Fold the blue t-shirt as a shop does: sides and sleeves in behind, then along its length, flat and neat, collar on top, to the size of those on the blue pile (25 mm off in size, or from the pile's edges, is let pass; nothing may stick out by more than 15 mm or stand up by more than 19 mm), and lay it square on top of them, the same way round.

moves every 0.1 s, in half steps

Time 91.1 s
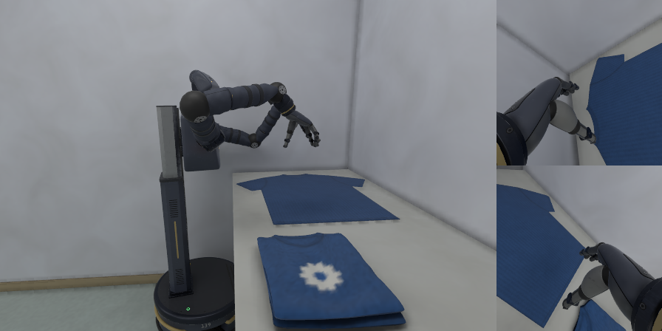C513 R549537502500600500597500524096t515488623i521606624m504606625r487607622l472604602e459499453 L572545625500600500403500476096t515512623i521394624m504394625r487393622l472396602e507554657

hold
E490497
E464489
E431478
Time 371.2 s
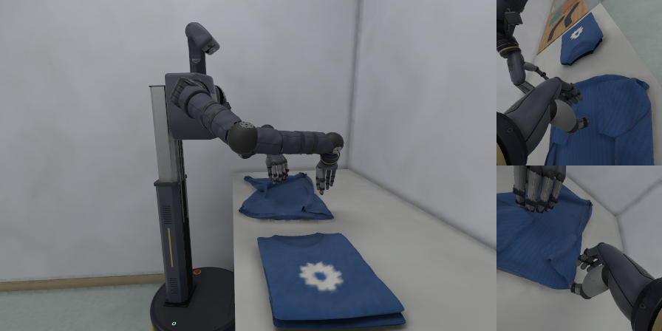C513 R569580490499600500516500599036t515522624i521573625m504573625r487572621l473574609e495522438 L524580519500600500468500595037t515479625i521428626m504428625r488427621l472425609e493562611

R502534522 L466534449500510500500
R502532522500498500500 L468532452498508500500
R500532522500498500500 L470532456498508500500
R502528520500498500500 L473530460500508500500
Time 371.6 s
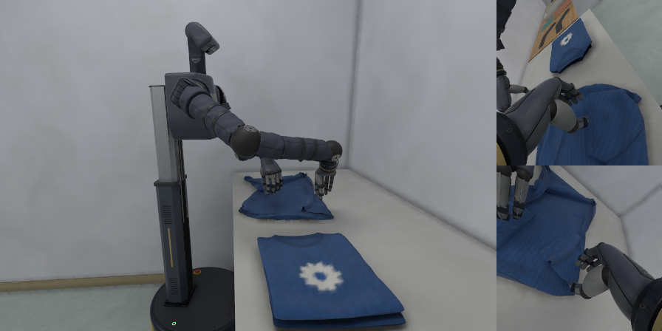C513 R569587495500600500513500599036t515522624i521573625m504573625r487572621l473574609e497525442 L517587508500600500475500597037t515479625i521428626m504428625r488427621l472425609e491564604

R499528518500498500500 L475530464500506500500
R499526518500498500500 L475526468500506500500
R499522514500498500500 L480522472498506500500
R501512510 L489512483
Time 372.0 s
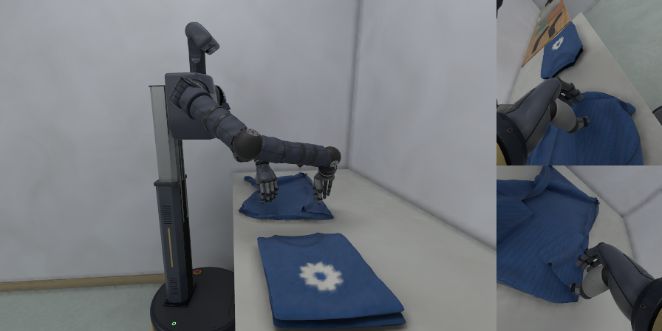C513 R569593498500600500512500599036t515522624i521573625m504573625r487572621l473574609e499528445 L512593501500600500480500598037t515479625i521428626m504428625r488427621l472425609e489564599

hold
hold
hold
L498500500
R498500500
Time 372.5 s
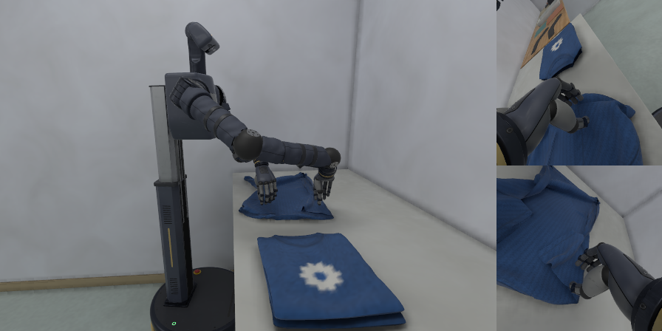C513 R569593499500600500512500599036t515522624i521573625m504573625r487572621l473574609e499528445 L511593501500600500480500598037t515479625i521428626m504428625r488427621l472425609e488564599

R498506500 L500506500
R500514500 L500514500
R500522500 L500522502
R500524500 L500526502
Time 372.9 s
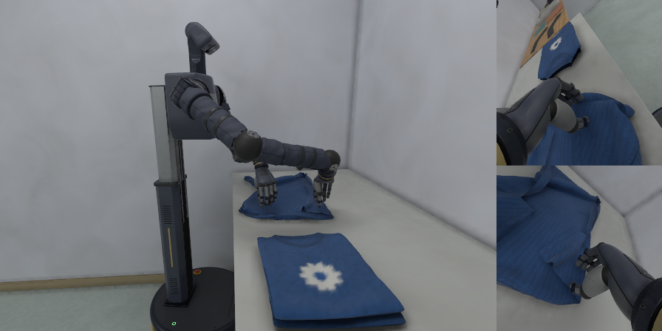C513 R569596499500600500512500599036t515522624i521573625m504573625r487572621l473574609e499530446 L511596501500600500480500598037t515479625i521428626m504428625r488427621l472425609e487565599

R500526500 L500528500
R500528500 L500528500
R500528500 L500528500
R500526502 L498526500
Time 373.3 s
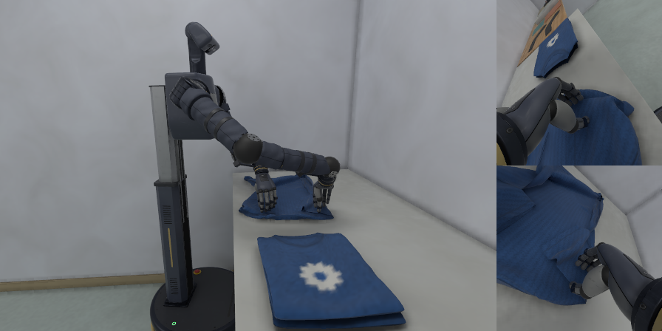C513 R569602498499600500512500599036t515522624i521573625m504573625r487572621l473574609e499532449 L511602501500600500480500598037t515479625i521428626m504428625r488427621l472425609e486565600

R500522502 L498522500
R500516500 L500516502
R500508500 L500510502
hold
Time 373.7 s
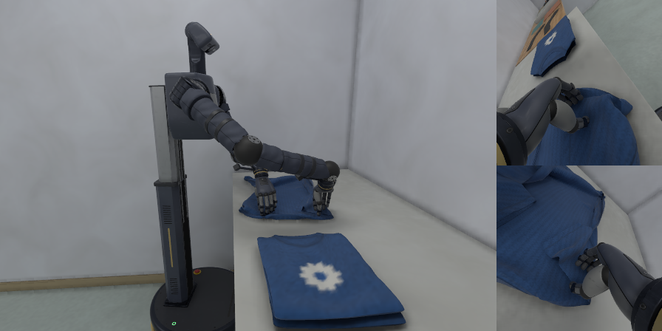C513 R569605499500600501512500599036t515522624i521572625m504572625r487572621l473574609e499533450 L511605501500600499480501598036t515479624i521428626m504428625r488427621l472425609e485566600

Rm501500500
hold
Rt500504500i500496500m500496500r500496500l500497500 L502504500t500496500i500505500m500504500r500504500l500504500
R498504496i500495500l500496500 L502504498t500495500m500505500r500505500l500505500
R499504492t500504500i500495500m500496500r500495500l500495500 L501502494t500495500i500506500r500505500l500505500
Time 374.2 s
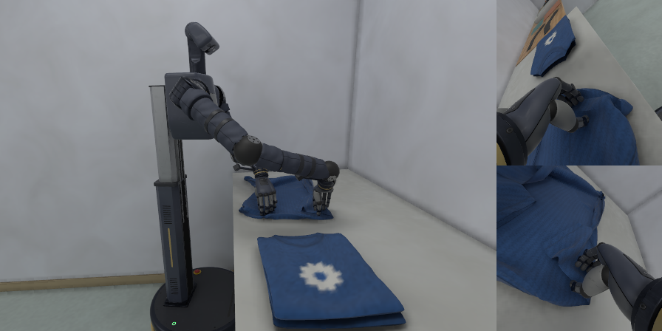C513 R569605499500600501512499599029t515525624i521569625m504569625r487569621l473571609e499534450 L511605500500600500480500598030t515477625i521432626m504431625r488431621l472429609e485566600

R499504488t500504500i500495500m500496500r500495500l500495500 L503502492t500495500i500506500m500505500r500505500l500505500
R499504488i500495500m500496500r500495500l500495500 L503504492t501495500i500506500m500505500r500505500l500505500
R499504490t500504500i500495500m500496500r500495500l500495500 L503502492t501494500i500506500m500505500r500505500l500505500
R499504490t500504500i500494500m500496500r500495500l500495500 L501502492t500493499i500506499m500505500r500505500l500505500
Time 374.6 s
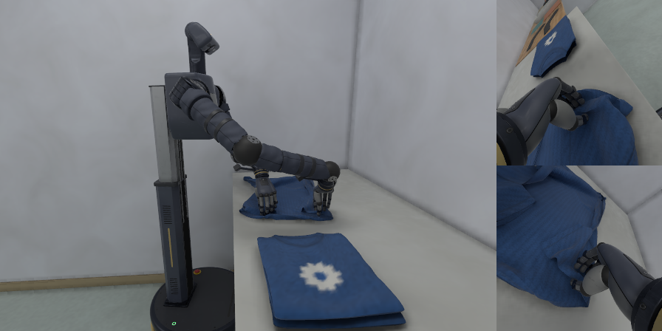C513 R569605497500600501512499599020t515529624i521564626m504564625r487562621l472565609e499533450 L512605499500600500480500598020t515473625i521439626m504437625r488437622l472436609e486565598

R499504488t500504500i500494500m500496500r500495500l500495500 L501502492t500493499i500506499m500505500r500505500l500505500
R497504488t500504500i500494499m500496500r500495500l500494500 L503502492t500494500i500505500m500505500r500505500l500505500
R497504488t500504500i500493499m500496500r500495500l500494500 L503502492t501495500i500504500m500505500r500505500l500505500
R497504490t500504500m500496500r500495500l500494500 L503502492t501494500i500505500m500505500r500505500l501505500
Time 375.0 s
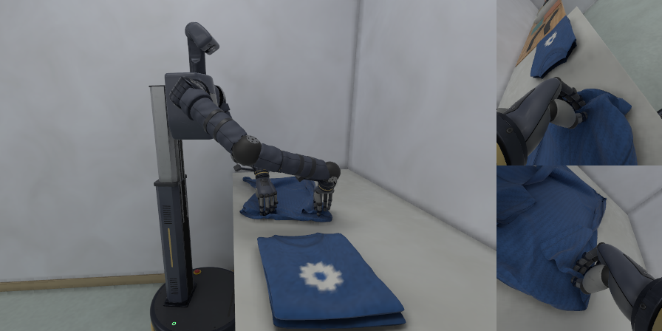C513 R569605495500600501512499599009t515534624i521557625m504559625r487556622l472557609e498533449 L512605497500600500480500598010t514469625i521445625m504443625r488443622l472442609e486565597

R499504492t500504500i500495500m500496500r500495500l500494500 Lt501492499i500505500m500505500r500505500l501505500
Rt500504500i500495500m500496500r500495500l500494500e502494496 Lt500492499i500505500m500505500r500505500l500505500
Rt500505500i500495500m500496501r501495500l500494500 Lt500492499i500506499m500505500r500506500l500505500
Rt500505500i500494499m500496500r501495500 Lt500493500m500506500r500506500l500505500
